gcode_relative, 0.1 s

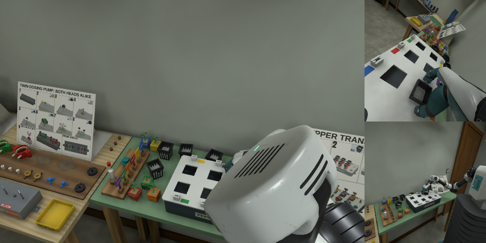R 457 -307 100, 0 0 -100, 73 68 0, 70, tips 15 4 124, 24 89 126, 6 89 126, -10 40 65, -21 39 59. Base. Camera -149 195 997, 71 -33 -63, -46 -89 -6

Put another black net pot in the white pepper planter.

G91 G1 X4.0 Y0.4 Z9.2 A0.0 B0.0 C-0.3 S70.6
